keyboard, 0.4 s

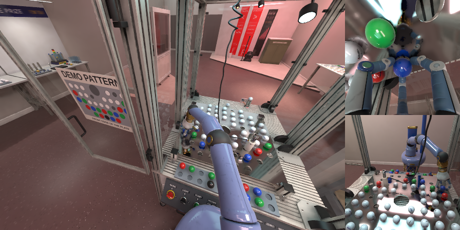R 104 701 652, -13 98 15, -97 -9 -24, 38, tips 0 -27 145, 24 13 145, -23 13 146. Base. Head 20 39. Camera 779, 0 63 78, 100 0 0

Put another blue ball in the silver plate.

> z5 thumb 0 -7 1 index 7 3 1 middle -7 4 2
